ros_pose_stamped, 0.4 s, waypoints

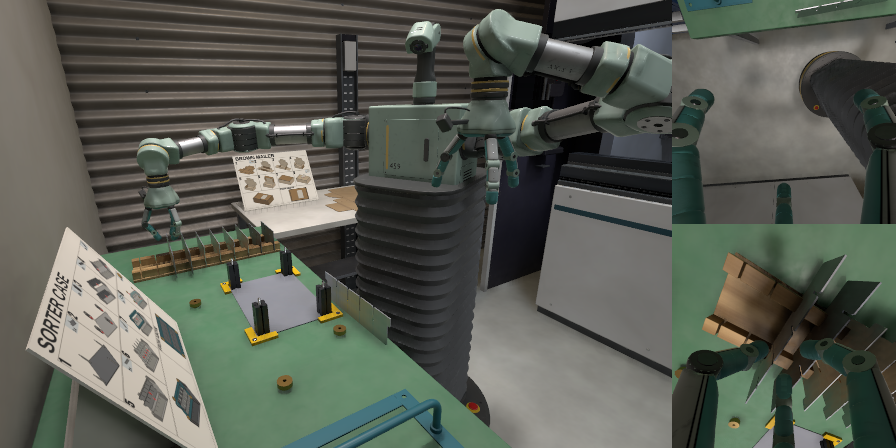R 533 -576 107, 0 0 -100, -92 40 0, 37, tips 0 -26 146, 23 13 146, -23 13 146. L 361 270 321, 0 0 -100, 0 -100 0, 142, tips 0 82 147, 71 -41 147, -71 -41 147. Base. Camera 1041 464 472, -75 -58 -32, -61 79 -3
right_pose: {position: {x: 0.5329, y: -0.5765, z: 0.1070}, orientation: {x: -0.549, y: 0.836, z: 0.001, w: 0.002}}
right_gripper: {position: 0.0370}
right_thumb: {thumb_x: 0.0000, thumb_y: -0.0265, thumb_z: 0.1464}
right_index: {index_x: 0.0232, index_y: 0.0134, index_z: 0.1462}
right_middle: {middle_x: -0.0227, middle_y: 0.0130, middle_z: 0.1464}
left_pose: {position: {x: 0.3614, y: 0.2698, z: 0.3206}, orientation: {x: 1.000, y: 0.001, z: -0.001, w: 0.000}}
left_gripper: {position: 0.1421}
left_thumb: {thumb_x: 0.0000, thumb_y: 0.0820, thumb_z: 0.1466}
left_index: {index_x: 0.0711, index_y: -0.0410, index_z: 0.1465}
left_middle: {middle_x: -0.0711, middle_y: -0.0410, middle_z: 0.1465}
base: {forward: 0.0000, left: 0.0000, turn_left: 0.000}

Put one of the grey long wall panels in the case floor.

right_pose: {position: {x: 0.5312, y: -0.5748, z: 0.0703}, orientation: {x: -0.545, y: 0.839, z: 0.002, w: 0.001}}
right_gripper: {position: 0.0371}
right_thumb: {thumb_x: 0.0000, thumb_y: -0.0262, thumb_z: 0.1464}
right_index: {index_x: 0.0233, index_y: 0.0135, index_z: 0.1462}
right_middle: {middle_x: -0.0224, middle_y: 0.0131, middle_z: 0.1460}
left_pose: {position: {x: 0.3614, y: 0.2700, z: 0.3205}, orientation: {x: 1.000, y: 0.001, z: -0.001, w: 0.001}}
